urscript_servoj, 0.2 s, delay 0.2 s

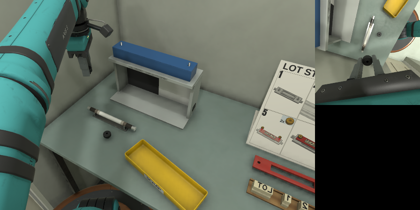R joints -25 -28 115 0 93 -89, 341 131 238, 0 0 -100, -92 -40 0, 27. Camera -112 -262 627, 68 24 -69, 34 -94 2
servoj([-0.4360, -0.4850, 2.0013, 0.0007, 1.6204, -1.5500])
rq_move(192)

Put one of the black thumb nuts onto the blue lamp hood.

servoj([-0.3531, -0.3889, 1.8451, -0.0002, 1.6839, -1.9492])
rq_move(207)
